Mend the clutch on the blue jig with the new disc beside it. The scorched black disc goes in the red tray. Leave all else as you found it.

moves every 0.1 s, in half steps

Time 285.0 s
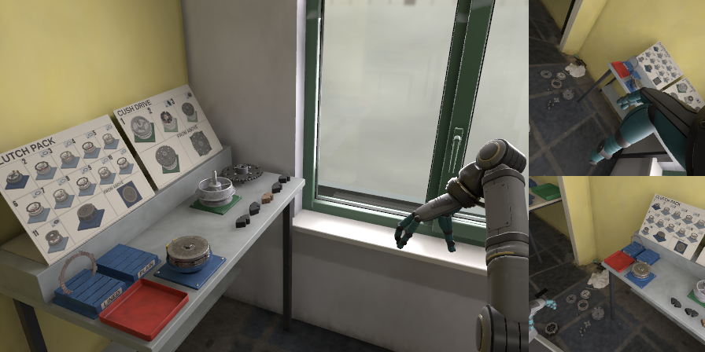C525 R582625430500600500402500519080t513490603i518589604m503589605e591623366

R498500499
R498498499
R498490499e500492500
R497480501e499482502
R497470501e500468500
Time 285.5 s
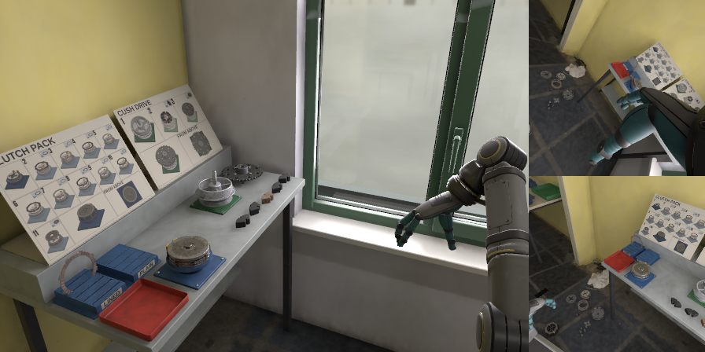C525 R582624429500600500402500519080t513490603i518589604m503589605e591622366

R497458501e500458500
R500448500e501452503
R500438500e504452508
R499436502e509452510
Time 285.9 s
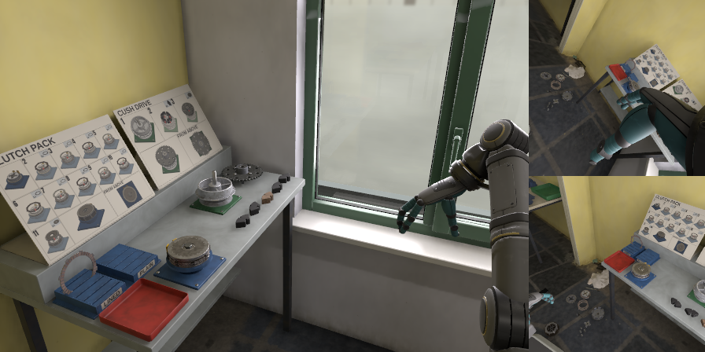C525 R582615429500600500402500519080t513490603i518589604m503589605e591615366

R497440501e506448506
R497440501e505448504
R498442499e502446501
R498442499e502446501
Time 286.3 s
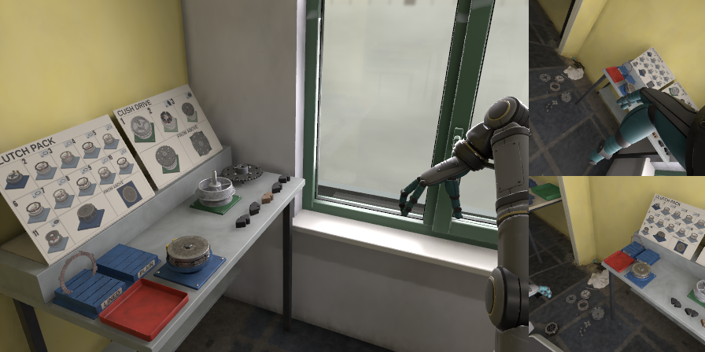C525 R582605430500600500402500519080t513490603i518589604m503589605e593606367

R498446499e498444499
R497446501e500446500
R497448501e498444499
R497444501e502446501
